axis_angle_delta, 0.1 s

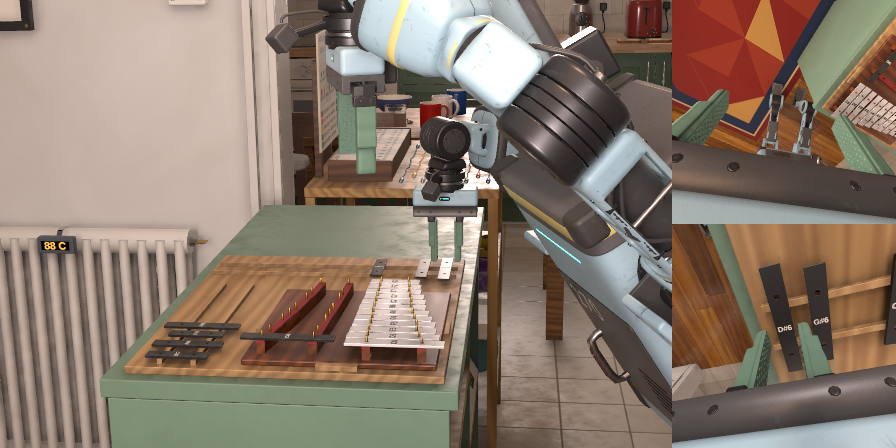R 204 -496 50, -1 0 -100, 95 -31 -1, 30. L 471 146 366, 0 0 -100, 0 -100 0, 110. Base. Camera 679 1368 600, -14 -96 -25, -99 16 -3

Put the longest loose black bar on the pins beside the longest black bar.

right position: 0.1 0.0 -0.6
left position: 0.0 0.0 0.0
base: 0.0 0.0 0.0
